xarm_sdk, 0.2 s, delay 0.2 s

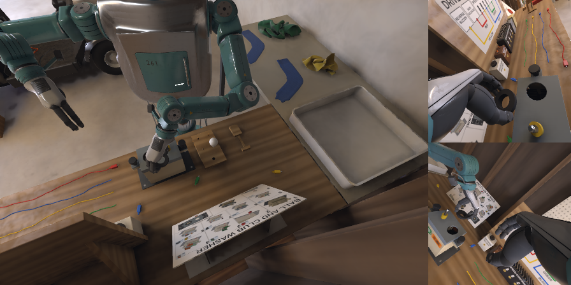R 420 -241 373, 17 12 -98, 80 56 21, 46, tips 15 16 124, 24 77 125, 7 78 126. L 485 -13 205, -11 -3 -99, -87 49 8, 49, tips 15 -14 124, 24 -79 125, 6 -78 126. Base. Camera 816 161 863, -51 3 -86, 6 100 0
right.set_servo_cartesian([420.4, -241.2, 373.4, 168.0, 0.1, 124.8])
right.set_gripper_position(410)
right.move_thumb(14.8, 16.1, 124.3)
right.move_index(23.9, 77.4, 125.4)
right.move_middle(6.8, 77.5, 125.6)
left.set_servo_cartesian([485.4, -13.3, 204.8, 175.3, -4.3, -118.9])
left.set_gripper_position(436)
left.move_thumb(14.6, -13.9, 124.4)
left.move_index(23.9, -78.8, 125.5)
left.move_middle(6.2, -77.6, 125.5)
base.move(0.0, 0.0, 0.0)

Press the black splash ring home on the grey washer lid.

right.set_servo_cartesian([420.3, -241.3, 373.2, 168.0, 0.1, 124.9])
right.set_gripper_position(414)
right.move_thumb(15.1, 15.9, 124.0)
right.move_index(23.6, 77.7, 124.8)
right.move_middle(6.6, 77.6, 124.8)
left.set_servo_cartesian([446.1, -70.8, 195.1, 180.0, -0.5, -129.2])
left.set_gripper_position(305)
left.move_thumb(15.2, -24.3, 123.1)
left.move_index(23.7, -75.7, 125.3)
left.move_middle(6.1, -69.9, 124.0)
